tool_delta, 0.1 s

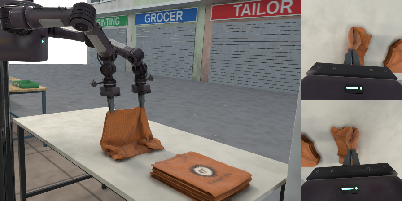R -188 300 1360, 9 100 2, -68 5 73, 4. L -37 299 1504, 9 100 2, 68 -5 -73, 3. Base. Camera 524, 1 18 98, 100 -5 0

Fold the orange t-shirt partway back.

R500509506500501501496 L498488506500499501502 B500500500
